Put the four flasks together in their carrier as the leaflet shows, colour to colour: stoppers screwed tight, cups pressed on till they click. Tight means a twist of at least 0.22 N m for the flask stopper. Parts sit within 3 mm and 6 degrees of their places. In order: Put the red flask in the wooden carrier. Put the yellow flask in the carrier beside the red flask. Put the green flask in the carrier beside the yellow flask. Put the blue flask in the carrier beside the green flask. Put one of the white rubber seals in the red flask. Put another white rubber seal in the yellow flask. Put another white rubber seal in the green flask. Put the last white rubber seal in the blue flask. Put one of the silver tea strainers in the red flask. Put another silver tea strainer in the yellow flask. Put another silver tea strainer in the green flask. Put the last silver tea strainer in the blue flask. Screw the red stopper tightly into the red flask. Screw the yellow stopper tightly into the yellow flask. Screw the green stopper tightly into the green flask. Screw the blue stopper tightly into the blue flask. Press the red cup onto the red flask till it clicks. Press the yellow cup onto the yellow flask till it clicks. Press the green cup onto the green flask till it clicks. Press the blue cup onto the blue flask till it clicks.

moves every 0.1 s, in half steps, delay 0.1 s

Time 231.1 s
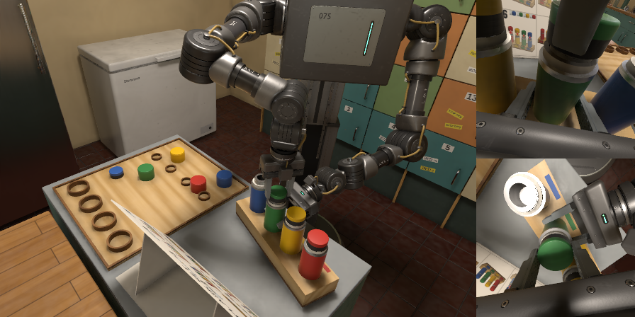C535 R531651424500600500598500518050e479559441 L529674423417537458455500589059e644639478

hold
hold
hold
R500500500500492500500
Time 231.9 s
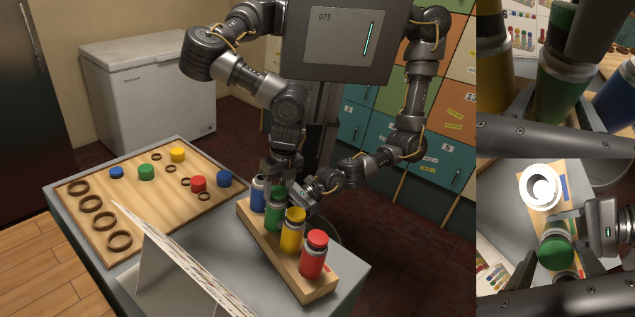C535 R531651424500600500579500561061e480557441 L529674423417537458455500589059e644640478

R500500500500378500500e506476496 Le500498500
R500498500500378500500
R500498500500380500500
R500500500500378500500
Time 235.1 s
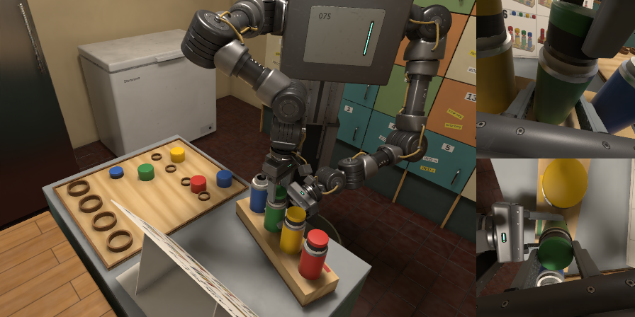C535 R531651424500600500418500443050e482549440 L529674423417537458455500589059e644640478

R500500500500624500500
R500500500500624500500
R500500500500624500500e494518502
R500500500500624500500
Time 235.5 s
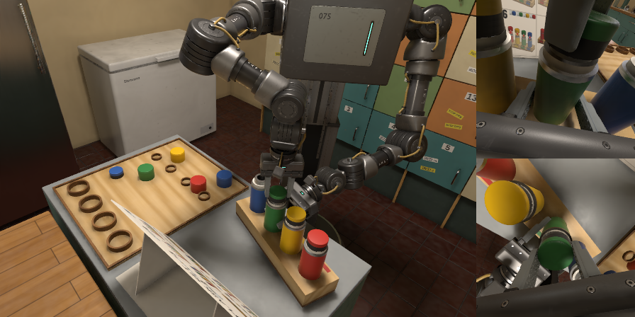C535 R531651424500600500402500522050e480554441 L529674423417537458455500589059e644640478

R500500500500624500500
R500500500500624500500
R500500500500622500500e502512500
R500500500500624500500e504494498
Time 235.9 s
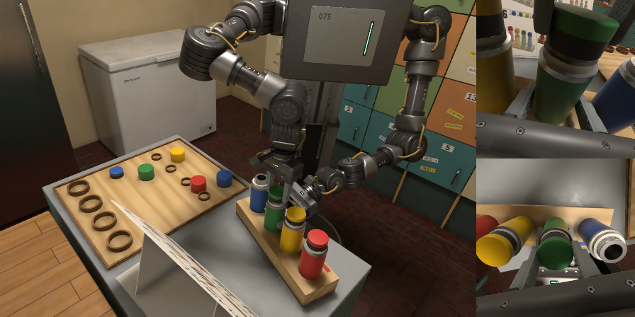C535 R531651424500600500450500587050e479557441 L529674423417537458455500589059e644640478

R500500500500624500500
R500500500500622500500
R500500500500622500500e500498500
R500500500500624500500e504494498
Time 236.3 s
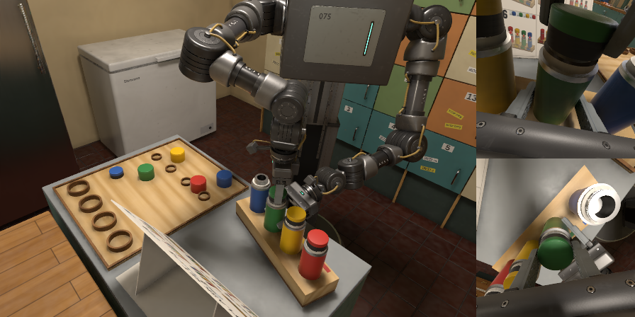C535 R531651424500600500530500595050e479558441 L529674423417537458455500589059e644640478

R500500500500624500500
R502500500500622500500e504494498
R500500500500624500500
R500500500500616500500e500500500
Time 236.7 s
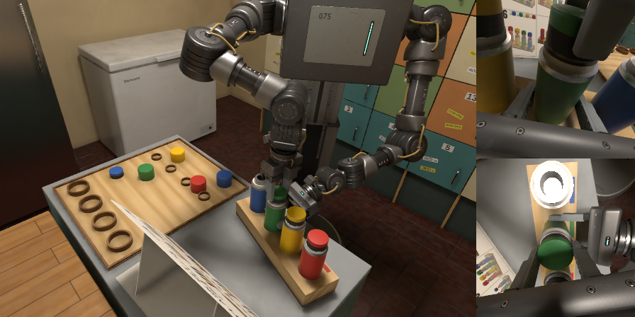C535 R532651424500600500591500542050e480557441 L529674423417537458455500589059e644639478

R500500500500578500500
hold
hold
hold
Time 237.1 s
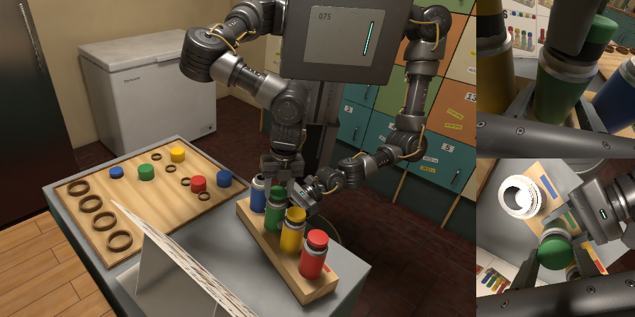C535 R532651424500600500600500509050e479558441 L529674423417537458455500589059e644640478

R500500500500500500515
R500500500500500500511
hold
hold
R500500500500492500500
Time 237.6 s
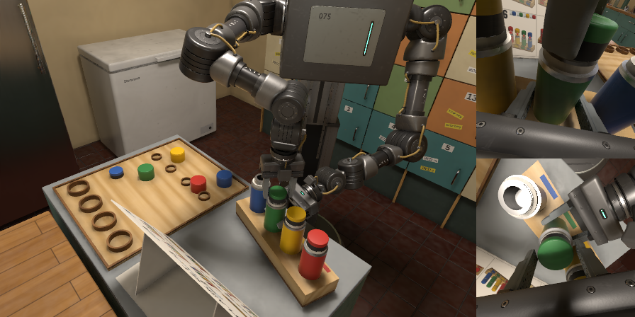C535 R531651424500600500600500509061e479558441 L529674423417537458455500589059e644640478

R500500500500454500500
R500500500500412500500
R500500500500384500500e504478498
R500500500500376500500
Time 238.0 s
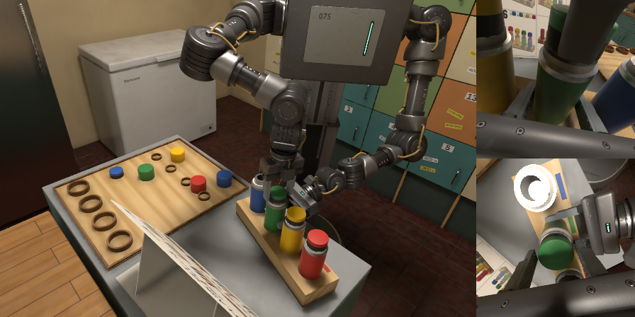C535 R531652424500600500584500554061e480556441 L529674423417537458455500589059e644640478

R500500502500376500500
R502498502500376500500e510478494
R500498500500376500500
R500498500500376500500
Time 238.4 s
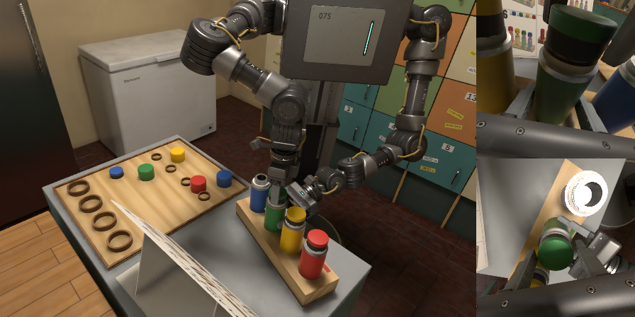C535 R532651424500600500516500599061e482552440 L529674423417537458455500589059e644640479

R500500500500376500500e512474495
R500500502500376500500
R500500500500376500500
R500500500500378500500
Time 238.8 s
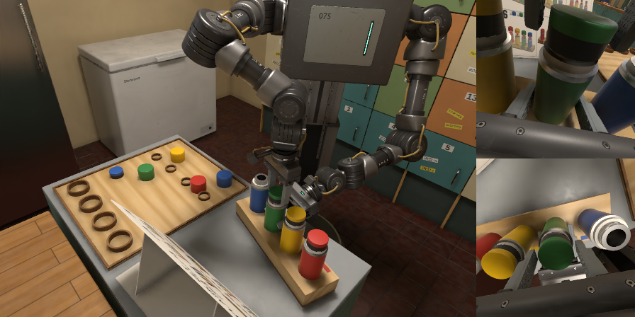C535 R531652424500600500438500579061e484547439 L529674423417537458455500589059e644640479

R500500498500376500500e516476495
R500500500500376500500e510488498
R500498500500376500500
R500498502500376500500
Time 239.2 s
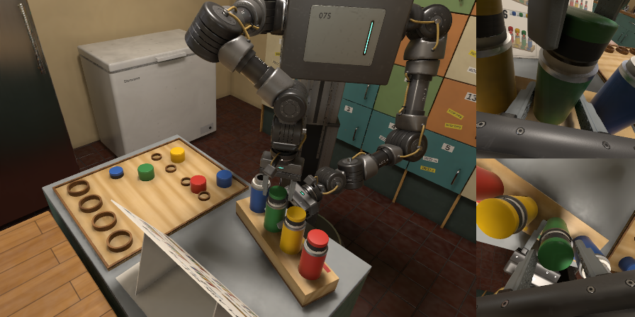C535 R532652424500600500400500507061e486545439 L529674423417537458455500589059e644640478

R500498500500376500500e498504500
R500500500500376500500
R500502500500376498500e494506502
R498500500500378500500e494506502
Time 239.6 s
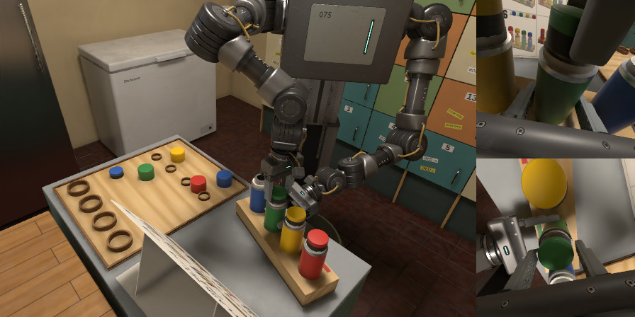C535 R531651424500600500427500431061e486544439 L529674423417537458455500589059e644639479

R500500500500376500500
R500498500500384500500
R500500500500422500500
Re500504500
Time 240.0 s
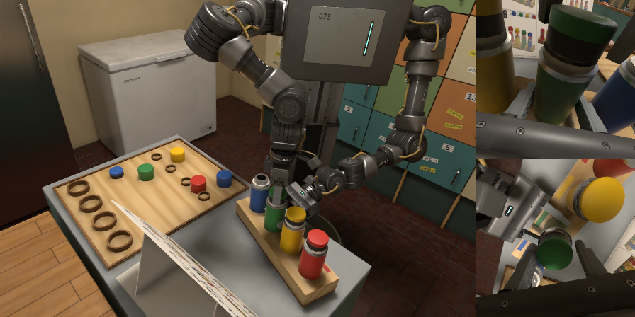C535 R531651424500600500492500400061e486544439 L529674423417537458455500589059e644640478

hold
R500500500500500500460
R500500500500500500460
R500500500500500500460
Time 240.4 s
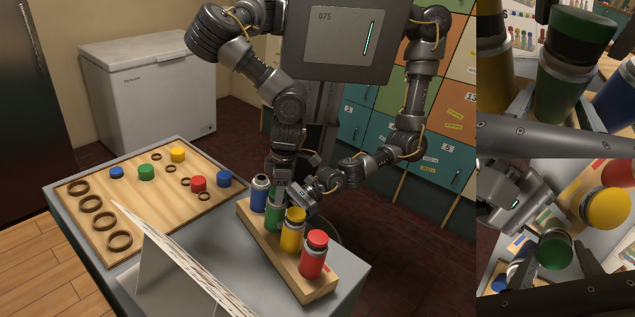C535 R532651424500600500495500400050e485545439 L529674423417537458455500589059e644640478

R500500500500502500490
R500500500500508500490
R500500500500546500490
R500500500500588500500
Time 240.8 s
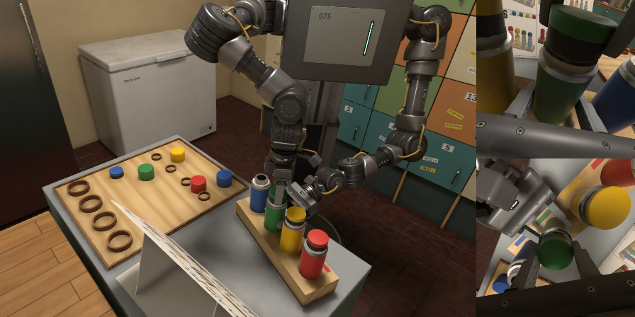C535 R532651424500600500485500401050e485545439 L529674423417537458455500589059e644640478

R500500500500616500500
R500500500500622500500e488520503 Le500500502
R500500500500624500500
R500500500500624500500
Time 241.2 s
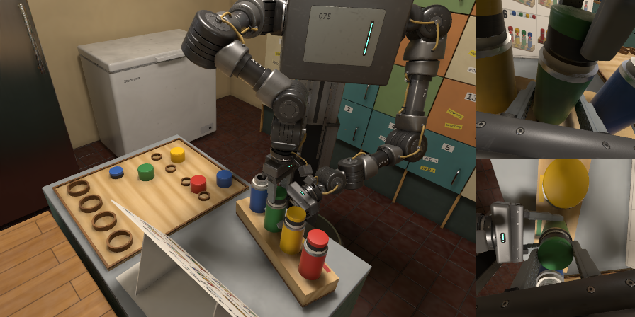C535 R531652424500600500419500442050e483550440 L529674423417537458455500589059e644640479

R500500500500624500500
R500500500500622500500e490518504
R500500500500622500500
R500500500500624500500
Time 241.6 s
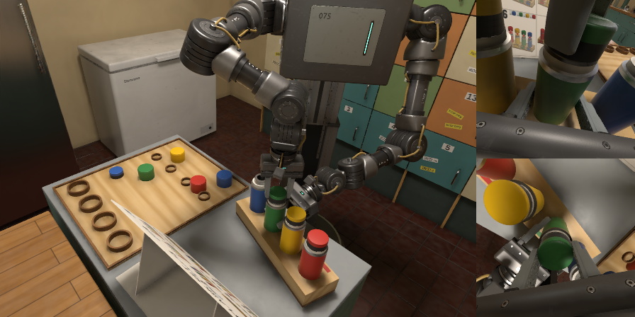C535 R531652424500600500402500520050e481554440 L529674423417537458455500589059e644639479

R502500500500624500500
R500500500500624500500e492518504
R500500500500624500500
R500500500500624500500e500500500
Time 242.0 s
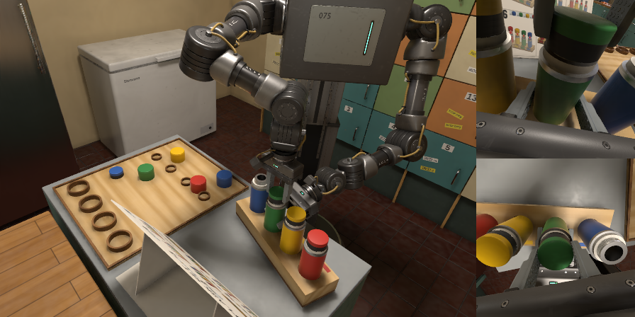C535 R531652424500600500449500586050e479558441 L529674423417537458455500589059e644639479

R500500500500624500500e504496498
R500500500500624500500
R502500500500624500500e500500500
R500500500500624500500e504498498
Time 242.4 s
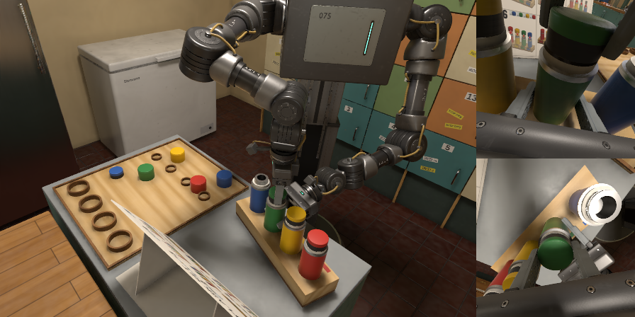C535 R531652424500600500529500596050e479558441 L529674423417537458455500589059e644639479

R500500500500622500500
R500500500500622500500e500504500
R500500500500624500500e504496498
R500502500500616500500
